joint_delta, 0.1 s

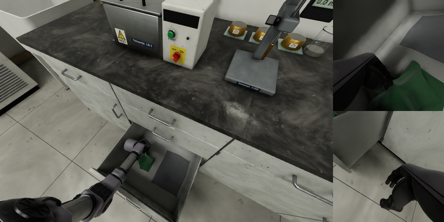R joints -46 0 132 0 -74 0, 130 -270 357, -43 1 -90, 90 0 -43, 41, tips 15 19 124, 23 75 125, 5 75 125, -11 40 66, -27 38 59. L joints 1 7 65 21 -45 -27, 384 304 173, -22 4 -97, -93 29 22, 0, tips 13 -40 124, 21 -49 125, 5 -48 125, -12 -43 55, -28 -40 51. Torso joints 70. Base. Head 29 57. Camera 220 33 1170, 47 26 -84, 48 -88 0

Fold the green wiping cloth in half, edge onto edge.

R500500500500500500501t500500501i500500500m500500500r500500500l500500500 L478516552556480456500t508459475i498524487m500520486r500501500l500500500 B500500500
